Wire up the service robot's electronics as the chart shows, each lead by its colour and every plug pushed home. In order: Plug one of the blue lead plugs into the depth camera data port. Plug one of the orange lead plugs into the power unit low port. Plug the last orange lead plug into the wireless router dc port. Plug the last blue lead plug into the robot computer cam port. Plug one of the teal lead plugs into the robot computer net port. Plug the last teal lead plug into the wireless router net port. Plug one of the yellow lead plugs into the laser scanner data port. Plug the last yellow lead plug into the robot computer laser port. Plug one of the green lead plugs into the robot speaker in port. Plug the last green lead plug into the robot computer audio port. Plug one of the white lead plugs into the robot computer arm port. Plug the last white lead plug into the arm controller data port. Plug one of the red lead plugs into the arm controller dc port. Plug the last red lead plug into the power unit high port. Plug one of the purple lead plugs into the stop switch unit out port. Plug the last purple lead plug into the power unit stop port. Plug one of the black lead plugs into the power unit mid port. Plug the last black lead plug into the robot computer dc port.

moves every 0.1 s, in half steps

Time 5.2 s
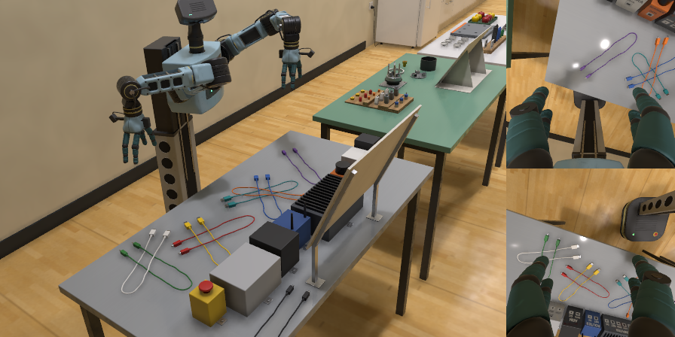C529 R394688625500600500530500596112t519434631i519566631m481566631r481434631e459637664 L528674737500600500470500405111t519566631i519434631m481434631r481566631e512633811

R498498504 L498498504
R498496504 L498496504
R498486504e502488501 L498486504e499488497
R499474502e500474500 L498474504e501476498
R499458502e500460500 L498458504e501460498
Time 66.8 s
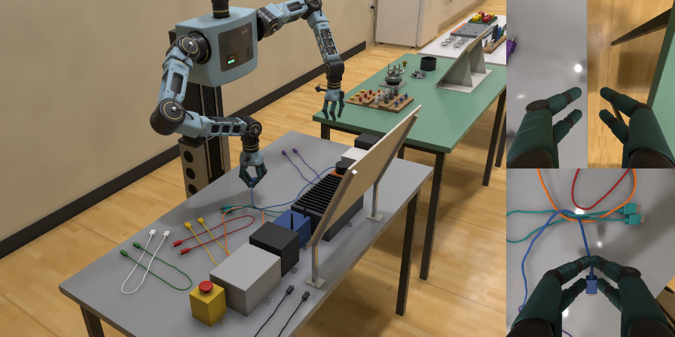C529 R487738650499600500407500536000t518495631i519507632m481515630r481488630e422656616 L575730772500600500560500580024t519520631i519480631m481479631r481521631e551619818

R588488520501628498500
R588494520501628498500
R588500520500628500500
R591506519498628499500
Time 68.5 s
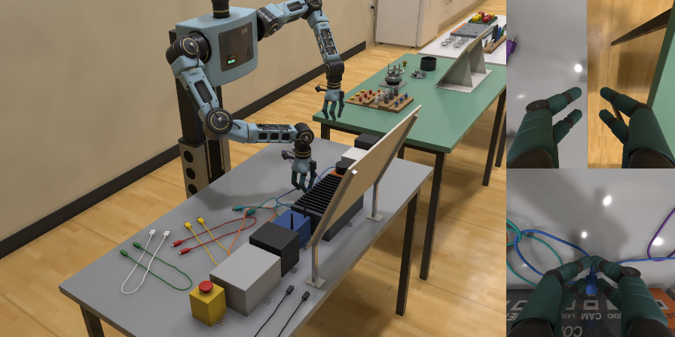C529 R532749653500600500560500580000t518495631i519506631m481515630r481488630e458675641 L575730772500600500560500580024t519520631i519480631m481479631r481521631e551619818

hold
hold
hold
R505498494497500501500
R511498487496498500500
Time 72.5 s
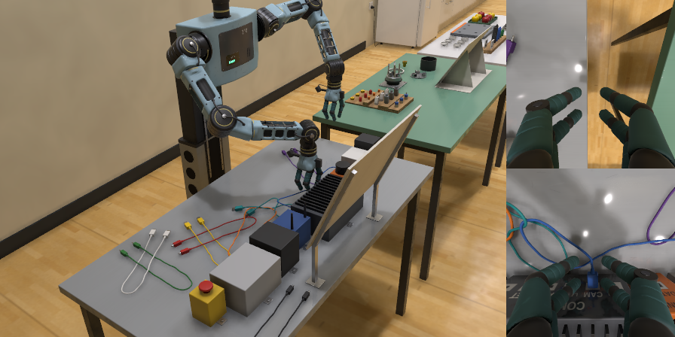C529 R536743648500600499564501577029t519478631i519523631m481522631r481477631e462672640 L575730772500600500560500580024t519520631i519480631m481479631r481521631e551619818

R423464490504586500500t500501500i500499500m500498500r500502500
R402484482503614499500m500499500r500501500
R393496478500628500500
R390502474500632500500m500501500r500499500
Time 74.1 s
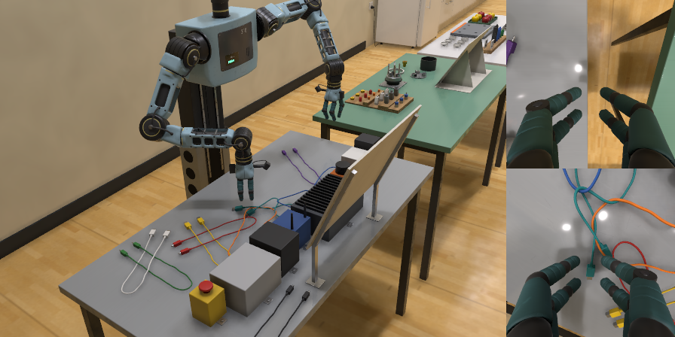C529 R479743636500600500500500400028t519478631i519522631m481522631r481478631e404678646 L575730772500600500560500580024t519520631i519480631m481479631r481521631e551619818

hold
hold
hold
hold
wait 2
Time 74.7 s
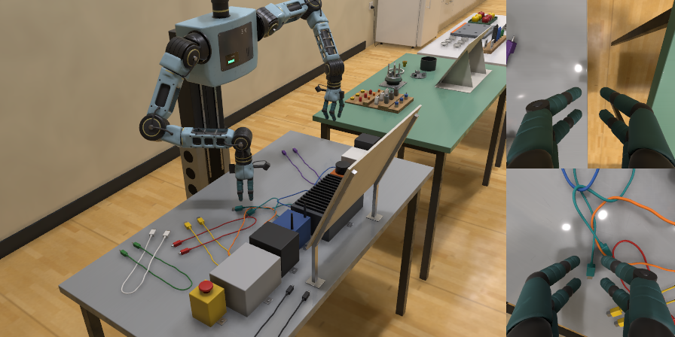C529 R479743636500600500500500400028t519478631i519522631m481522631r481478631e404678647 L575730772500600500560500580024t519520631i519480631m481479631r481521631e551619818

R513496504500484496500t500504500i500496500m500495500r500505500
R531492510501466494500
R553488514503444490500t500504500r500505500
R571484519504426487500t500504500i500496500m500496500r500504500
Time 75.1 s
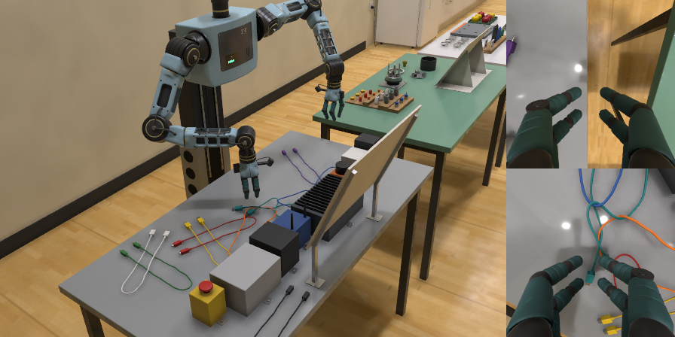C529 R485742638503600501521500402020t519482631i519518631m481518631r481482631e407679645 L575730772500600500560500580024t519520631i519480631m481479631r481521631e551619818

R581482521505416485500t500507498i500490497m500489497r500511497
R583480522505414485500t500502500i500498500m500498500r500502500
R570482520506426487500t500507498i500490497m500489496r500511496
R553486514507442490500t500498501i500503501m500504501r500496501
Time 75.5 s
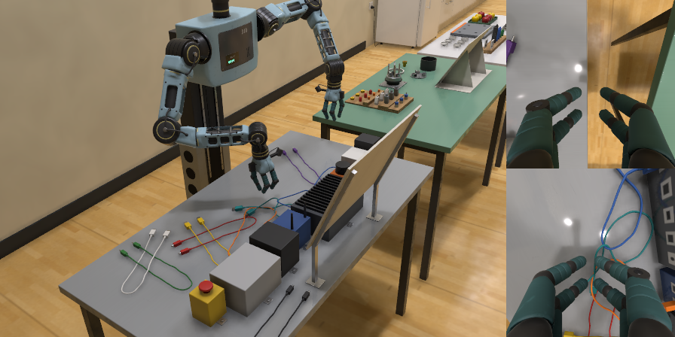C529 R498739641509599507562500422007t519488630i519511629m481510629r481490629e416679640 L575730772500600500560500580024t519520631i519480631m481479631r481521631e551619818

R531490508505464494500
Ri500505502m500506502r500494502
hold
R500500500501498498500
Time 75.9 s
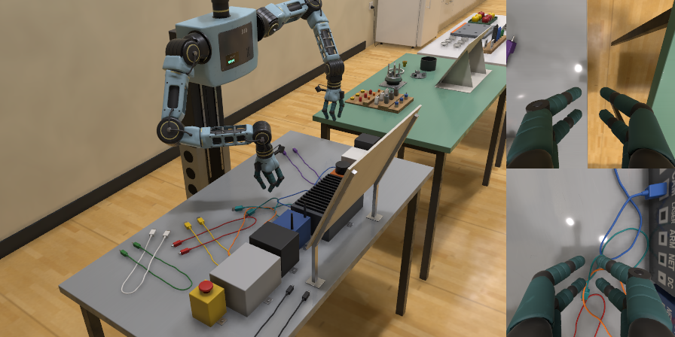C529 R501738642510599510571500429014t519485631i519515631m481515631r481485631e419679639 L575730772500600500560500580024t519520631i519480631m481479631r481521631e551619818

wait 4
R497498501
hold
hold
hold
R495510497511496490500i500499500
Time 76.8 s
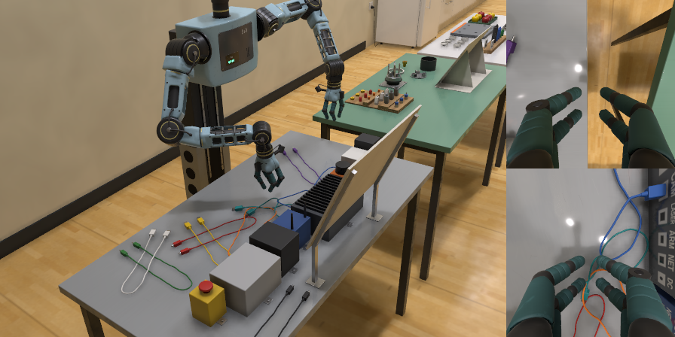C529 R501738642510599510571500430015t519485631i519516631m481515631r481485631e419679639 L575730772500600500560500580024t519520631i519480631m481479631r481521631e551619818

R491522496521492479500
R487536494533488469500
R486544493537486465500
R490552493532490471500
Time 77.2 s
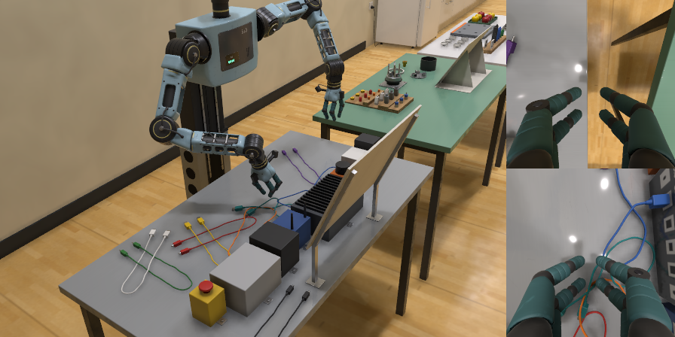C529 R500744642524593529576501435014t519485631i519515631m481515631r481485631e414678639 L575730772500600500560500580024t519520631i519480631m481479631r481521631e551619818

R494554495520494481500
R497544496510498489500
R498526499t500504500i500496500m500496500r500504500
R498512499
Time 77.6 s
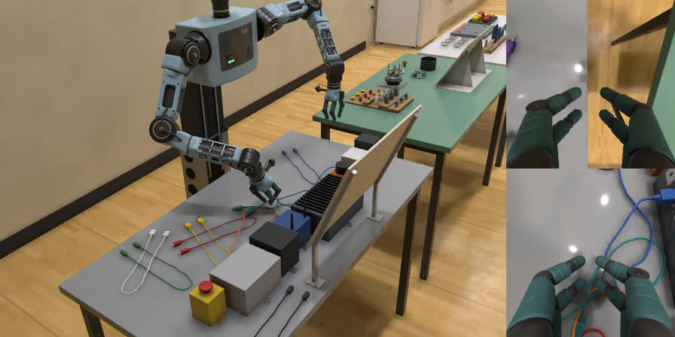C529 R500751642529589535577500436011t519486631i519513631m481514631r481486631e413679641 L575730772500600500560500580024t519520631i519480631m481479631r481521631e551619818

R497504501t500504500i500495500m500496500r500504500
Rt500504500i500495500m500496500r500504500
Rt500504500i500495500m500496500r500504500
Rt500504500i500495500m500496500r500504500
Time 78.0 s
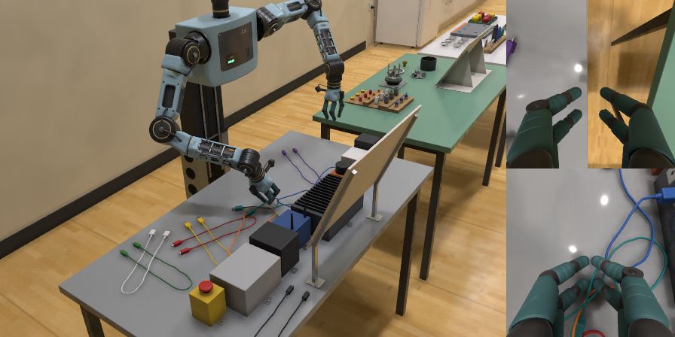C529 R500751642529589535577500436000t519491631i519508631m481510631r481491631e413679641 L575730772500600500560500580024t519520631i519480631m481479631r481521631e551619818

Rt500504500i500495500m500496500r500504500
Rt500505500i500495500m500495500r500505500
R497496501t500505500i500495500m500494500r500505500
R503480504497504501500t500506499i500494499m500494499r500506499
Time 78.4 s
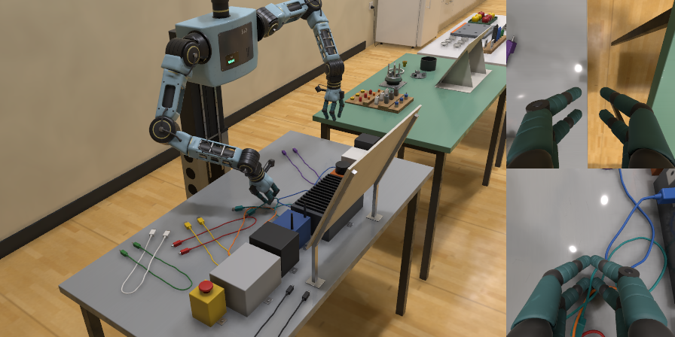C529 R500751642529589535577500436000t519494632i519507633m481508633r481492632e413679641 L575730772500600500560500580024t519520631i519480631m481479631r481521631e551619818

R507462508496508503500t500506499m500492499r500507499
R513448515496510503500t500506497i500491496m500492496r500508496
R517442519496512503500t500515492i500476487m500477487r500523487
R522442524496514505500t500525484i500462472m500463473r500537473
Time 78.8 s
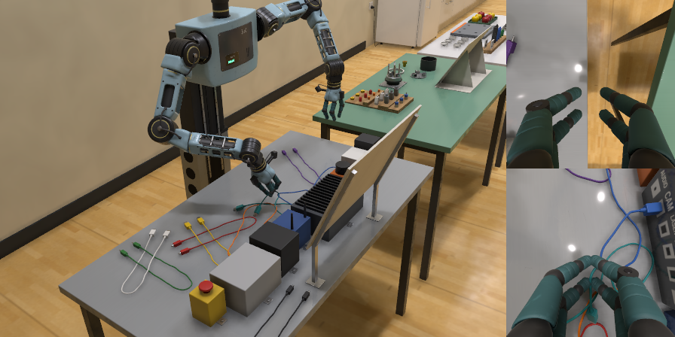C529 R502743644530590531573500431000t519496632i519506633m481507632r481494632e412678640 L575730772500600500560500580024t519520631i519480631m481479631r481521631e551619818

R524446525496516505500t500532477i500455459m500456461r500544461
R515460519t500531477i500455459m500456461
R508478511
Rr500541463
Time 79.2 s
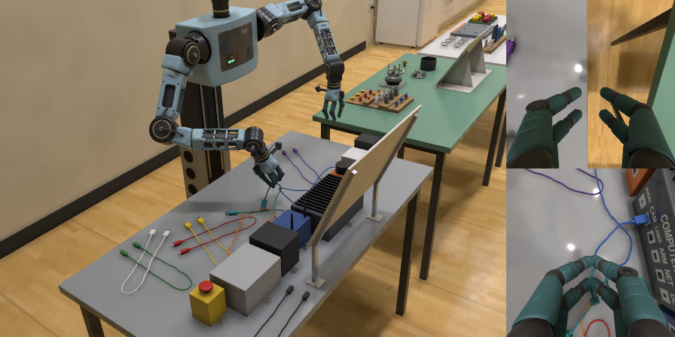C529 R505737647530591527568500427000t519497631i519506633m481505632r481496631e413679641 L575730772500600500560500580024t519520631i519480631m481479631r481521631e551619818

hold
hold
hold
hold
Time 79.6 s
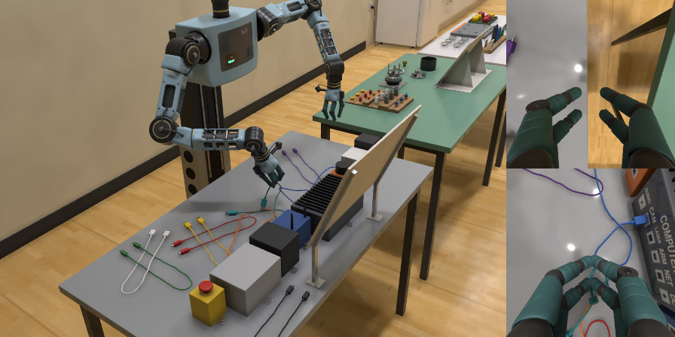C529 R505737647530591528568500427000t519497631i519506633m481505632r481496631e413679641 L575730772500600500560500580024t519520631i519480631m481479631r481521631e551619818

hold
hold
hold
hold
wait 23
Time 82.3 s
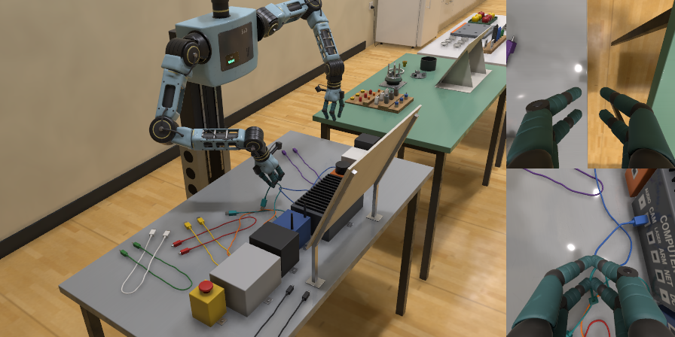C529 R505737647530591528568500427000t519497631i519506633m481505632r481496631e413679641 L575730772500600500560500580024t519520631i519480631m481479631r481521631e551619818

R494500504498518504500
R488502506495538506500
R481504511493562510500
R478506514491578514500
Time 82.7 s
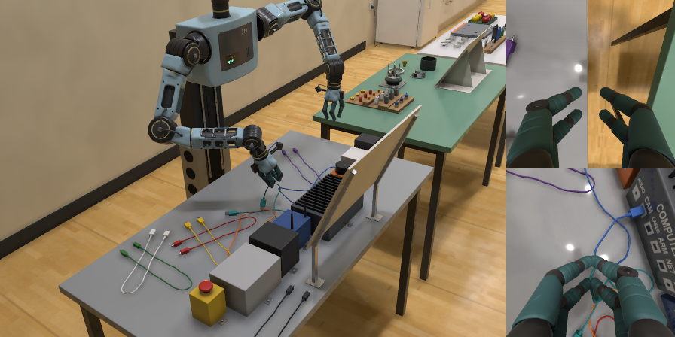C529 R504737647531593521555500416000t519497631i519506633m481505632r481496631e411680643 L575730772500600500560500580024t519520631i519480631m481479631r481521631e551619818

R475506515493590519500
R475506515495596520500
R476506513497598521500
R476508513499598521500
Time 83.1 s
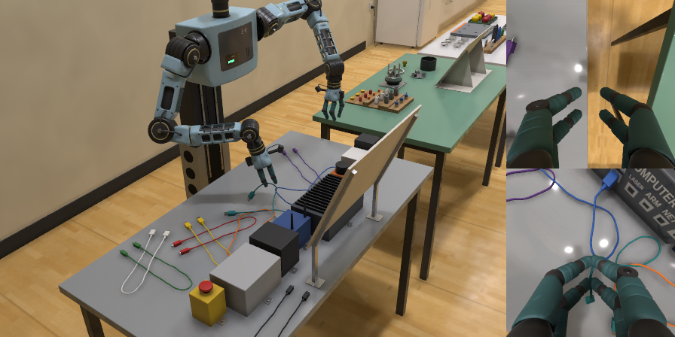C529 R500738649526596502506501400000t519497631i519506633m481505632r481496631e410684654 L575730772500600500560500580024t519520631i519480631m481479631r481521631e551619818

R480514510501592521500
R483524507501582516500
R490536502500564509500
R495548497499546502500e511510532
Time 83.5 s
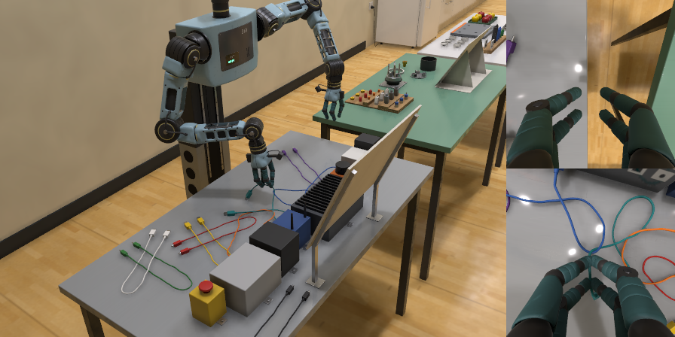C529 R498742650516598493459500409000t519497631i519506633m481505632r481496631e413688665 L575730772500600500560500580024t519520631i519480631m481479631r481521631e551619818

R502552492497528496500
R505550489495518493500
R509544486494510490500
R509538486494506490500
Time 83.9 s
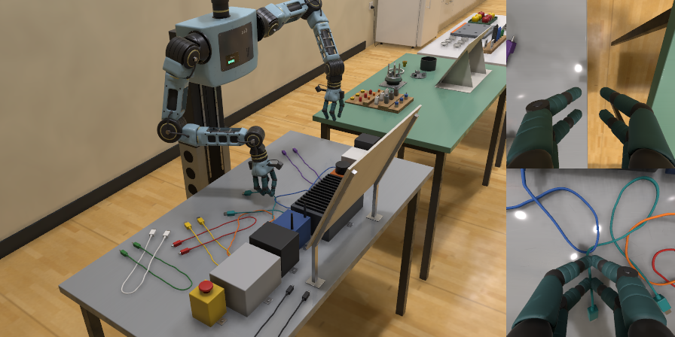C529 R499750649517598489447500415000t519497631i519506633m481505632r481496631e414689668 L575730772500600500560500580024t519520631i519480631m481479631r481521631e551619818

R504526491
Rt500529479i500455460m500458463
R499504497499500497500t500519486i500466473m500468475r500531476
Rt500498497i500492492m500494493r500505494
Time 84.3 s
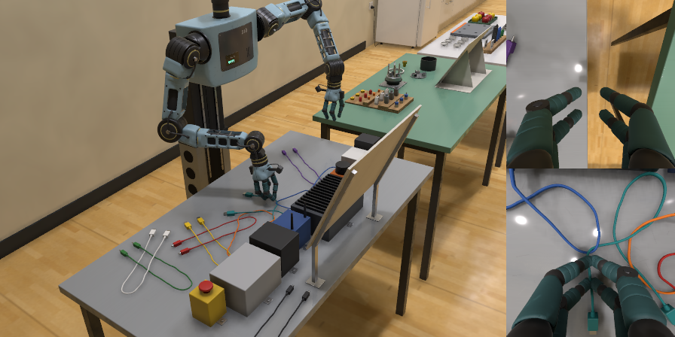C529 R500754648520597487446500416000t519497631i519506633m481505632r481496631e414689669 L575730772500600500560500580024t519520631i519480631m481479631r481521631e551619818

R498500499t500483500i500514498m500514499r500485500
Rt500481501i500517500m500518500r500481500
Rt500482502i500516501m500519501r500481501
Rt500493501m500510501r500490501
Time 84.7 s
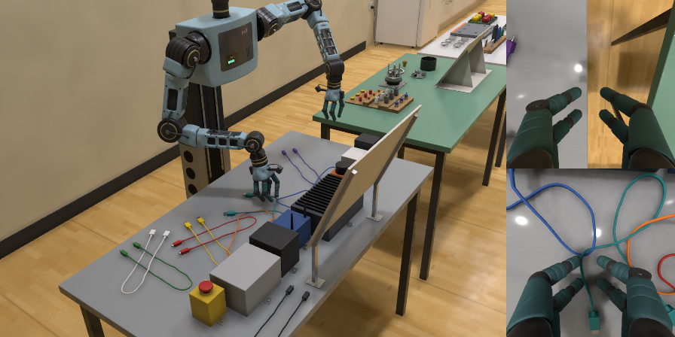C529 R500754647520597487446500416024t519478631i519518631m481520631r481480631e414689669 L575730772500600500560500580024t519520631i519480631m481479631r481521631e551619818

Rt500499500m500502500r500498500
R498496499t500502500
R498476499
R492454503501500503500
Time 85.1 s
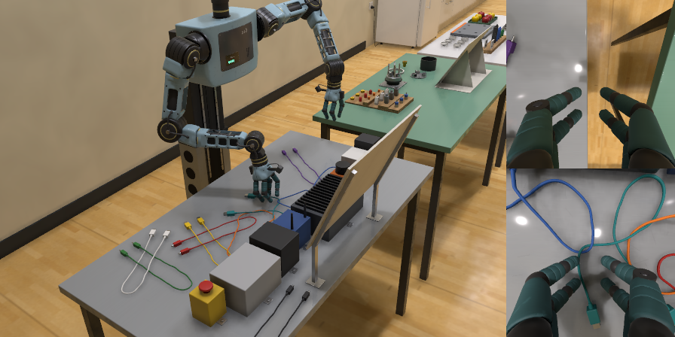C529 R500753647520597487446500416028t519478631i519522631m481523631r481477631e414689669 L575730772500600500560500580024t519520631i519480631m481479631r481521631e551619818

R469444518509500513500
R442448537518500527500
R433462543522500533500e494498499
R436476540520500532500e496498498
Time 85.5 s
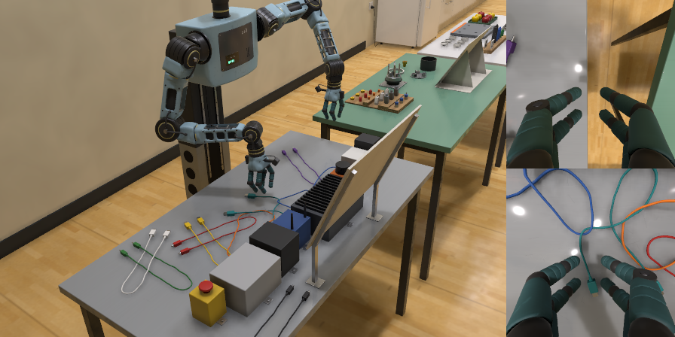C529 R493744652510599494446500416028t519478631i519522631m481522631r481477631e412688669 L575730772500600500560500580024t519520631i519480631m481479631r481521631e551619818

R457488526514500522500
hold
hold
R495498502
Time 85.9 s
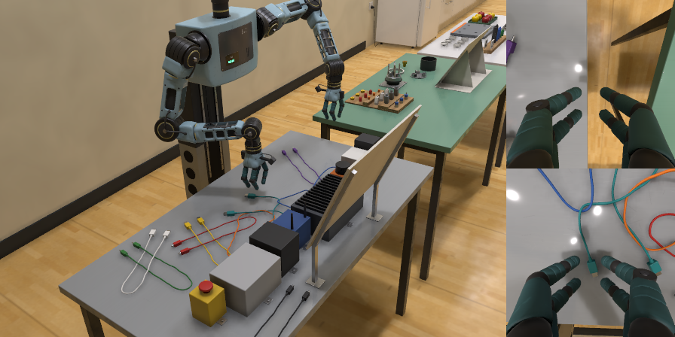C529 R488743655501600499446500416028t519478631i519522631m481522631r481477631e412688669 L575730772500600500560500580024t519520631i519480631m481479631r481521631e551619818

hold
hold
hold
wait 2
R500514500500484500500
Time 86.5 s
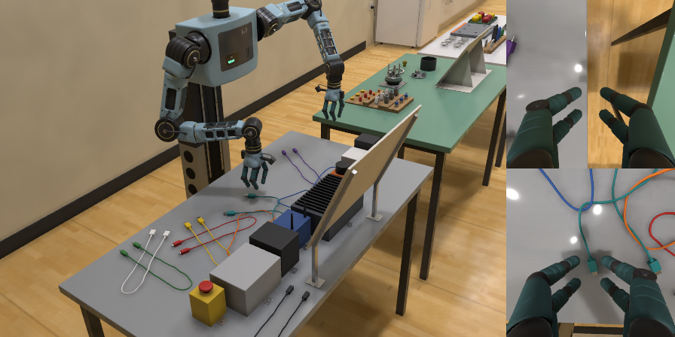C529 R488743656500600500446500416028t519478631i519522631m481522631r481477631e412688669 L575730772500600500560500580024t519520631i519480631m481479631r481521631e551619818

R502528501500468500500
R502546501500460500500
R500558500500460500500
R500560500500472500500
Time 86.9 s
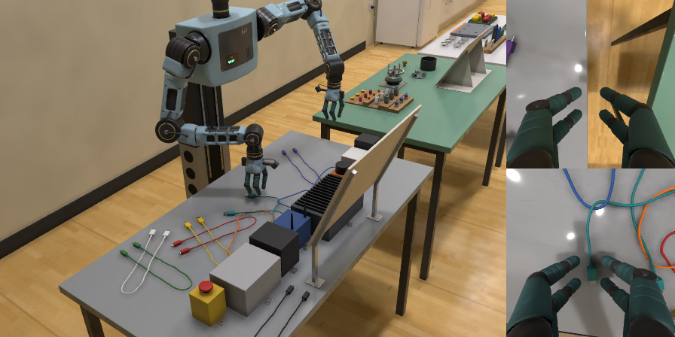C529 R488751656499600500465499406028t519478631i519522631m481522631r481477631e413688666 L575730772500600500560500580024t519520631i519480631m481479631r481521631e551619818

R498554499501484498500
R497540501t500505498i500492498m500492498r500508498
R497526501t500505500i500496500m500495500r500504500
Ri500496500r500504500
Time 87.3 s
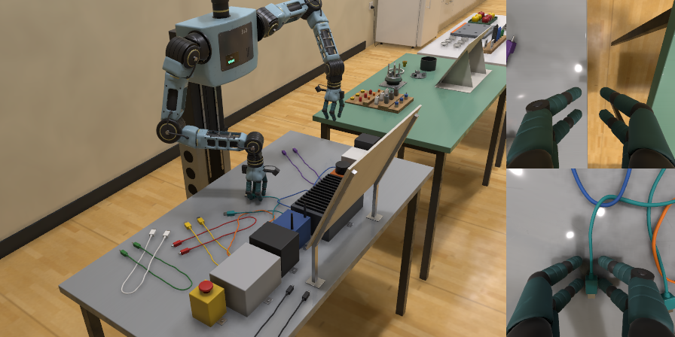C529 R489757656500600500469500405019t519482630i519518630m481518630r481482630e414688665 L575730772500600500560500580024t519520631i519480631m481479631r481521631e551619818

R497504501500500500500t500503501i500497501m500497501r500503501
Rt500504501i500497501m500496501r500503501
R496504498t500505500i500496500r500504500
Rt500505500i500495500m500495500r500505500
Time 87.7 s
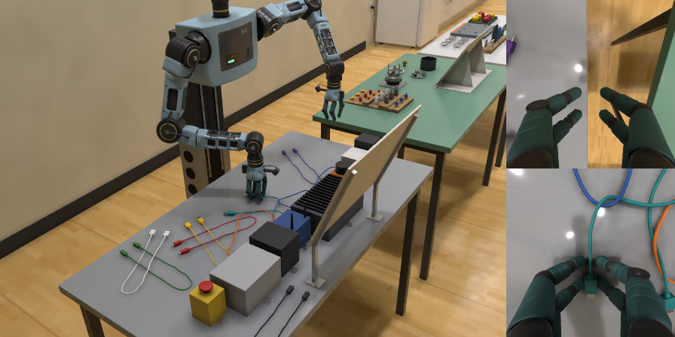C529 R489757656500600500469500405012t519486631i519515631m481516631r481484631e414688665 L575730773500600500560500580024t519520631i519480631m481479631r481521631e551619818

Rt500506500i500495500m500500499r500501500
Rt500505500i500495500
Rt500505500i500495500
Rt500505500i500495500
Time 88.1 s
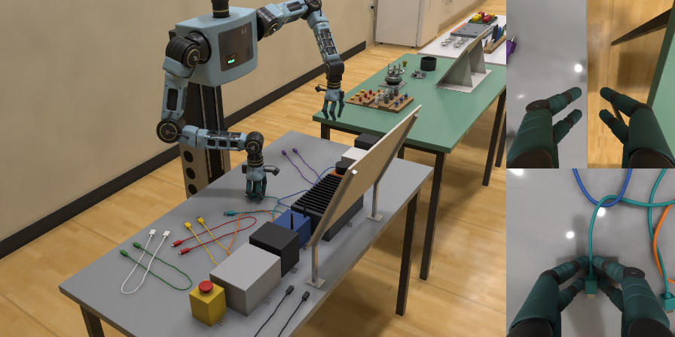C529 R489757656500600500469500405002t519491631i519510631m481517631r481484631e414688665 L575730773500600500560500580024t519520631i519480631m481479631r481521631e551619818

Rt500505500i500495500
Rt500506500i500494500m500501500
Rt500507499i500493499
Rt500509496i500488495m500490497r500511496
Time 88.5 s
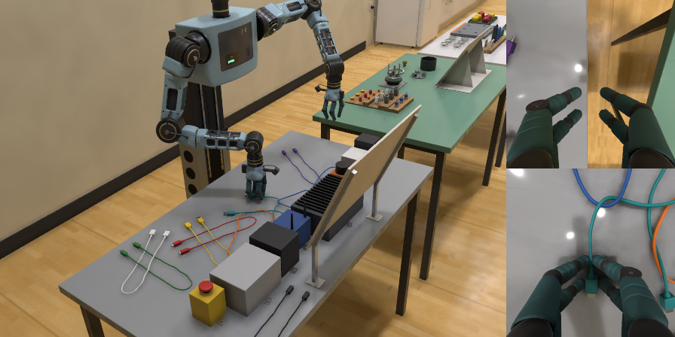C529 R489757656501600500469500405001t519492633i519509633m481518631r481484631e414688665 L575730773500600500560500580024t519520631i519480631m481479631r481521631e551619818

Rt500521487i500470481m500471486r500529485
Rt500531479i500458466m500459473r500541472
R496502498t500533477i500456462m500457469r500542468
R496476498t500533477
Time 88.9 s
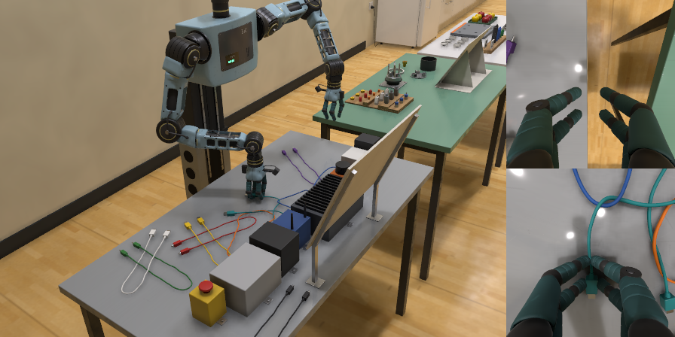C529 R488757656500600500469500405000t519495631i519505631m481515630r481488630e414688665 L575730772500600500560500580024t519520631i519480631m481479631r481521631e551619818

R497448496500496500500
R503420493500474500500t500530479i500459464
R509412486500446500500e506490445
R518430477499414502500
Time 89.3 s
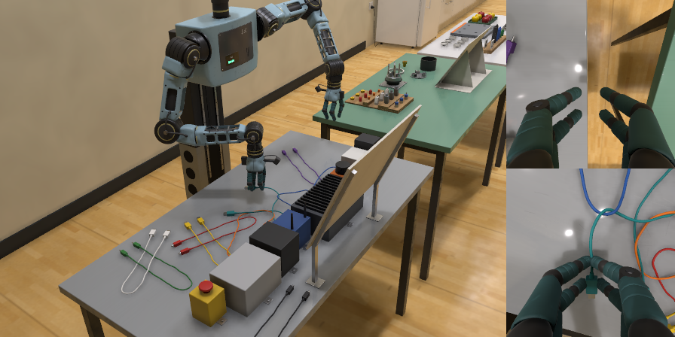C529 R490745655501600500487500401000t519495631i519505631m481515630r481488630e413687662 L575730772500600500560500580024t519520631i519480631m481479631r481521631e551619818

R523458471499390502500
R525480466501376503500
R525494466502372501500
R524498463502370501500
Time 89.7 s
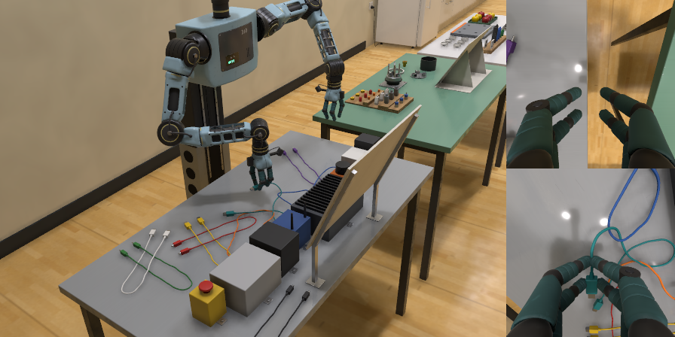C529 R494742649500600500553500415000t519495631i519505631m481515630r481488630e417684648 L575730772500600500560500580024t519520631i519480631m481479631r481521631e551619818

R524500465502370501500
R524498465500370500500
R526498464501370498500
R526500464501370498500
